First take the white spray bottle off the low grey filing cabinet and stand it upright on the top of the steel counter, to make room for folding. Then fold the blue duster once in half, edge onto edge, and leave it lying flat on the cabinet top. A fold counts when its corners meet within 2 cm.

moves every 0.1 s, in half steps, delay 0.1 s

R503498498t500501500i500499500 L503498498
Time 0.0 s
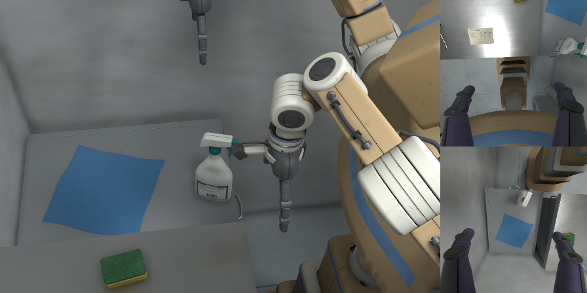C552 R490705484500600500514500401126t500426646i500574647e545635493 L527711386500600500486500599126t500575646i500426647e556633336

R509504499t500512500i500488500 L505498492
R519514500e511502514 L507498481
R519514497t500510499i500490499e513500513 L512498462
R512504497t500507499i500490499 L517498440
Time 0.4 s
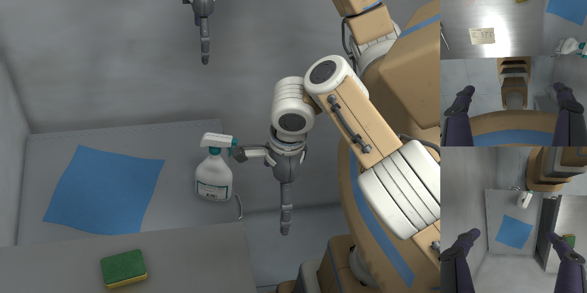C552 R492707485500600500514500401109t500437646i500562647e546635495 L528711383500600500486500599126t500575646i500426647e556633334

Rt500506500i500489500 L519498424
Rt500505500i500488500 L519498417
Rt500506500i500488500 L520498416
Rt500507500i500495500 L522498415
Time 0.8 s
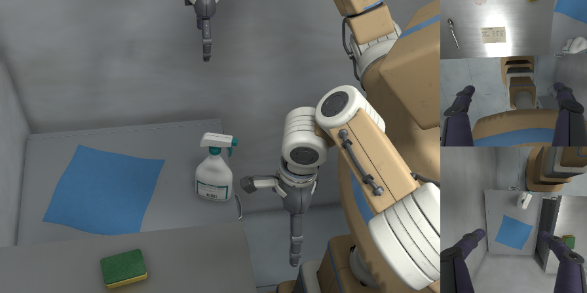C552 R493707484500600500514500401088t500445646i500549647e547635496 L531711367500600501486499599126t500575646i500426647e556632319

Rt500508500i500496500 L521496421
Rt500508500 L519498424
Rt500501501i500490500 L515498438
Rt500513499i500472495 L512498459
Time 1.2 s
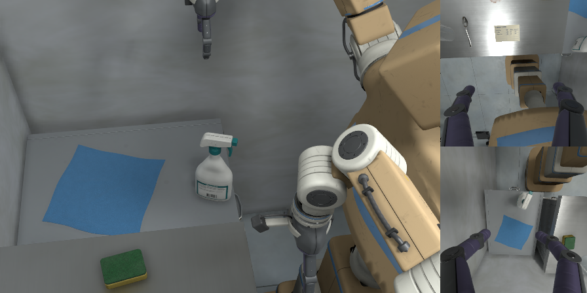C552 R493707485500600500514500401073t500454646i500544647e547635496 L534711351500600501486499599126t500575646i500426647e560632302

Rt500502500i500501500 L508498479
Rt500501500i500505501 L505498492
Rt500496500i500515502 L503498498
Ri500507500
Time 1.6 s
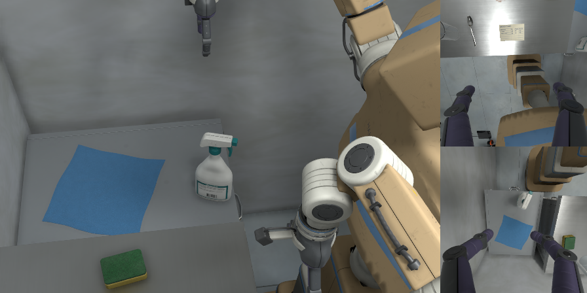C552 R493707485500600500514500401063t500458646i500537647e547635496 L535711347500600500486500599126t500575646i500426647e562633297

hold
hold
hold
R505494497 L505496497
R507494496
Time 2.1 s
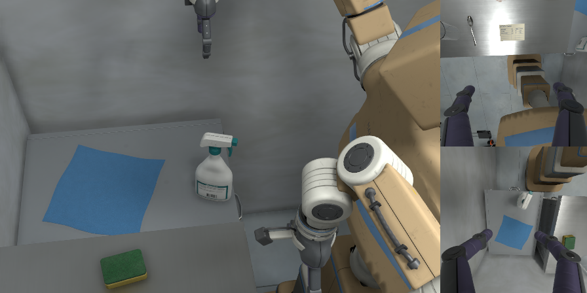C552 R493707485500600500514500401070t500457646i500543646e547635496 L535711347500600500486500599126t500575646i500426647e562633297

L505496497
hold
hold
hold
R504496502498498501500
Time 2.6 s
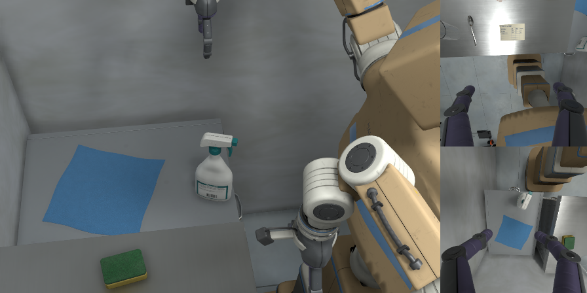C552 R493707484500600500514500401070t500457646i500543646e547635496 L536710346500600500486500599126t500575646i500426647e562633297

R506496513496494505500
R509496530489486509500e533502534
R515498543481476514500e552508552
R521504544472466520500e566522567
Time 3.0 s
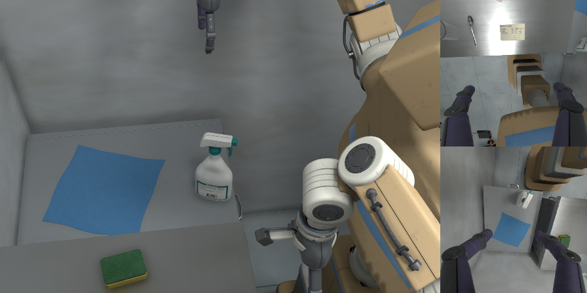C552 R494707489496600493522495403070t500457646i500543646e551635500 L536710346500600500486500599126t500575646i500426647e562633297

R523516533467458526500e571538576
R523524514463452531500e569552575
R520528490463450535500e560562569
R515526472467452535500e545566557
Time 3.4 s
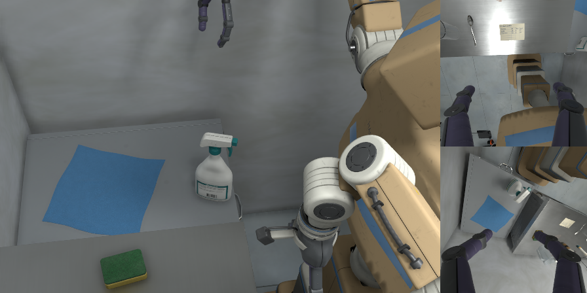C552 R498711494482592464554479419070t500456646i500543646e567643516 L536710347500600500486500599126t500575646i500426647e562633297

R510518460473458531500e528560541
R507512462477468524500e515546528
R506504475487482513500
R505500490496494505500
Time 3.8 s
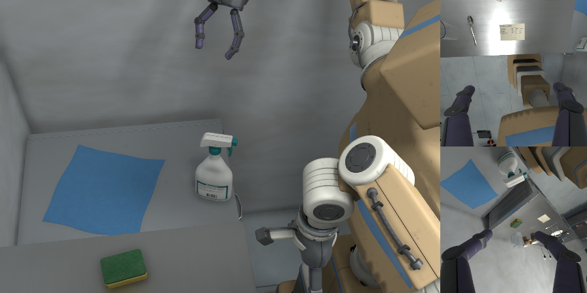C552 R499715486478579442579480442070t500456646i500543646e574656526 L536710346500600500486500599126t500575646i500426647e562633297

hold
hold
hold
R504498500
R506506501499500503500
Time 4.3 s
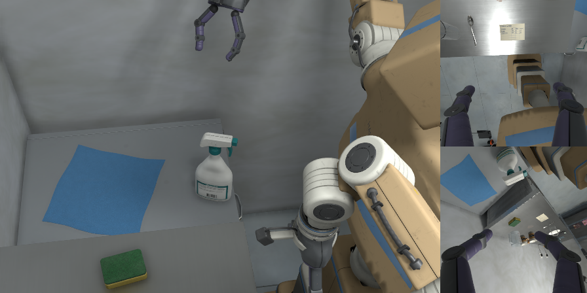C552 R499715485478578442580480443070t500456646i500543646e575657527 L536710346500600500486500599126t500575646i500426647e562633297

R508514505499498506500
R510524505499498506500
R513534501502496506500e505536516
R514542496501492509500e503546517
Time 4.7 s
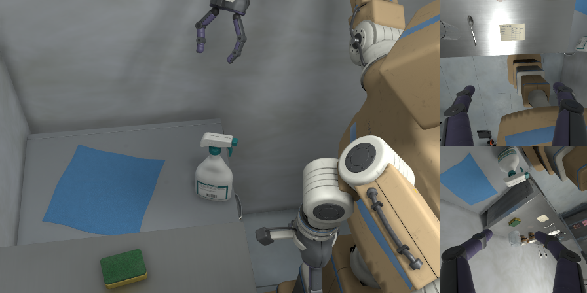C552 R500719487476577441581482444070t500456646i500543646e577660528 L536710346500600500486500599126t500575646i500426647e562633297

R515550490501488509500e501550516
R516556480502484511500e495556515
R516560466505478511500e488560515
R517562452506472513500e474568507
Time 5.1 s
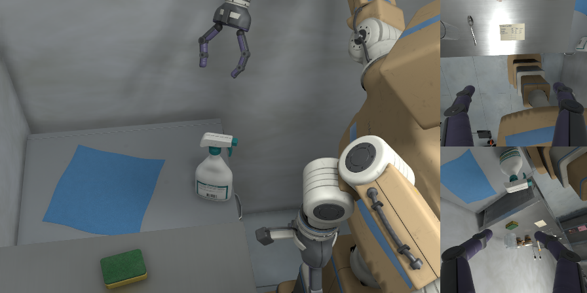C552 R503730485476575439586488451070t500457646i500543646e577671532 L536710346500600500486500599126t500575646i500426647e562633297

R518564439509464514500e463566505
R518560432513458518500e451558498
R520554426516452521500
R520546426519446523500e435540484 Le498500504
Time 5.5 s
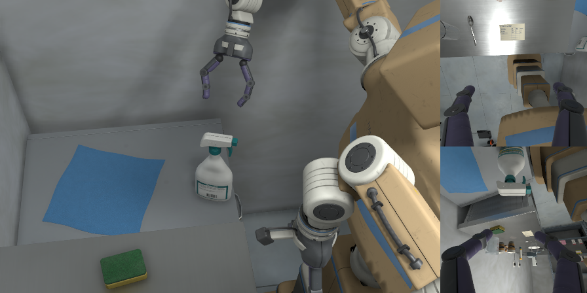C552 R506745473484577438597500475070t500457646i500543646e570685533 L536710346500600500486500599126t500575646i500426647e562633297

R518542432526440526500e430528478
R514532444530438529500e428508472
R513528456534434531500e423496468
R508518476536436531500e432480467
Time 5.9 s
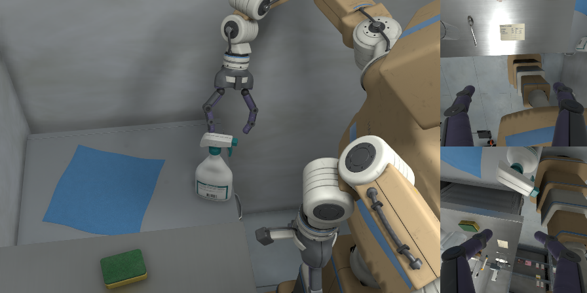C552 R509755458494585448596520521070t500457646i500543646e555691529 L536710346500600500486500599126t500575646i500426647e562633297

R502510492539438532500e436470467
R495504508539442532500e449464464
R490498518541444531500e454454465
R485490528541448528500e462450465
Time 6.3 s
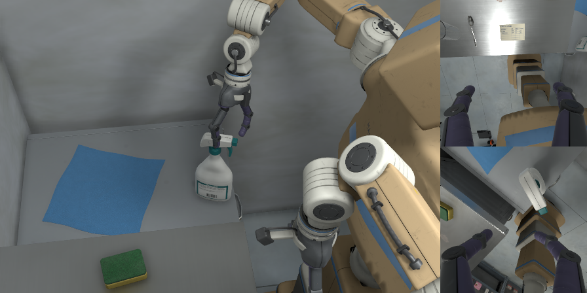C552 R509759457492595471568527568070t500456646i500543646e543685522 L536710346500600500486500599126t500575646i500426647e562633297

R481484533539456525500e470450467
R481480533537464521500e475452468
R483478532532470517500e483458473
R484480527526476515500e489466479
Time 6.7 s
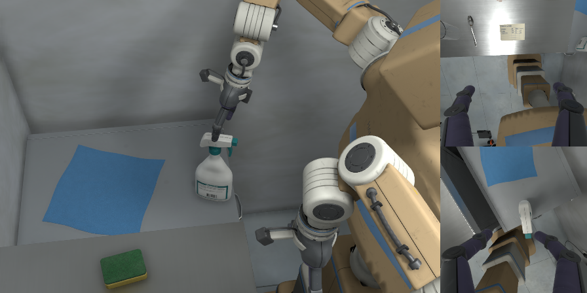C552 R505757465479598495536512592070t500457646i500543646e536674515 L536710346500600500486500599126t500575646i500426647e562633297

R490484518518484510500e492476484
R495488510510492505500e494484487
hold
R502496499503500501500
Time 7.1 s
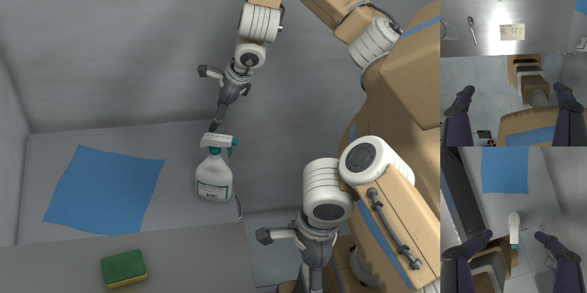C552 R501753470472596506522501597070t500457646i500543646e535668512 L536710346500600500486500599126t500575646i500426647e562633297

hold
hold
R503506498t500505500i500495500
R504518500
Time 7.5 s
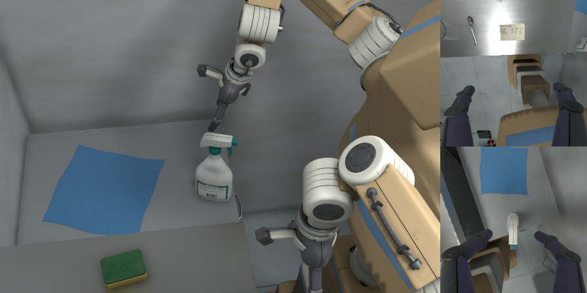C552 R501753470472596507522500597070t500457646i500543646e535668512 L536710346500600500486500599126t500575646i500426647e562633297

R504532500500498500500t500505500i500495500e493514500
R506546498498496501500t500505500i500495500e492520498
R504552500t500505500i500495500e489530497
R504552500500498500500t500505500i500495500
